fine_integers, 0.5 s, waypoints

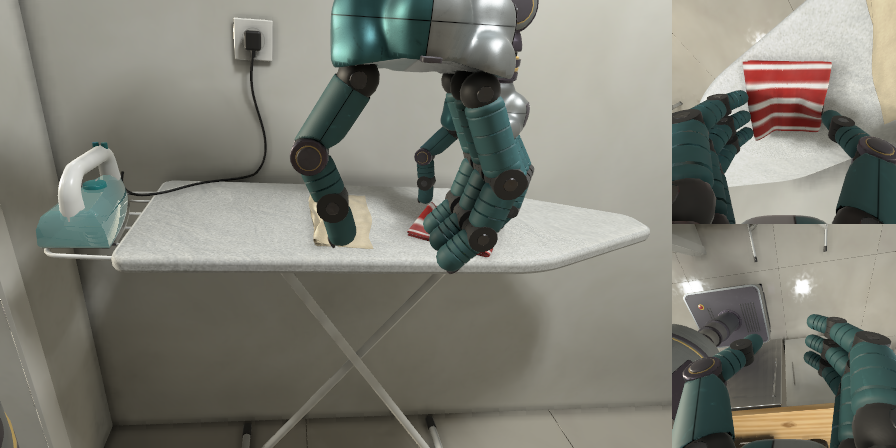R 503 182 1077, 1 0 -100, 99 -12 1, 75, tips 0 -53 232, 37 50 235, 0 50 235, -37 50 235. L 755 567 946, 0 -1 -100, -83 56 -1, 126, tips 0 82 232, 37 -72 235, 0 -72 235, -37 -72 235. Camera 392 -201 1262, 12 89 -43, 99 -10 7
50298,18209,107721,23441,20803,81,7459,0,-5257,23235,3685,5028,23521,0,5032,23476,-3685,5049,23492,75510,56731,94595,-14739,27741,-151,12639,0,8237,23204,3685,-7179,23455,0,-7232,23477,-3685,-7205,23461

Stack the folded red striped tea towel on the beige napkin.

50298,18196,107721,23442,20805,83,7485,0,-5282,23233,3685,5037,23514,0,5042,23469,-3685,5060,23485,75524,56751,95129,-14739,27739,-177,11151,0,7489,23198,3685,-6560,23455,0,-6512,23477,-3685,-6476,23461
